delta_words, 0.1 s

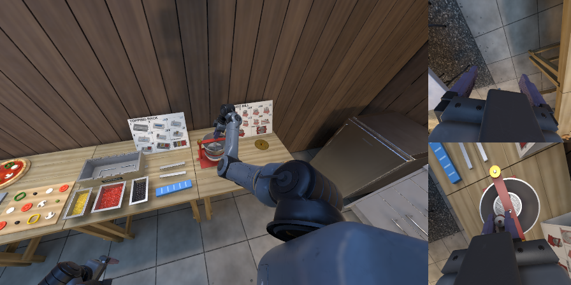R 12 675 674, -31 95 -1, -2 0 100, 23. L -409 733 -22, 0 100 0, 28 0 96, 94. Base. Head -74 48. Camera 1748, 0 74 67, 100 0 0

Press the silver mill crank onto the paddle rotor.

R left 4 down 7 away 17 ccw 3 close 23 L right 0 B500500500 E501500
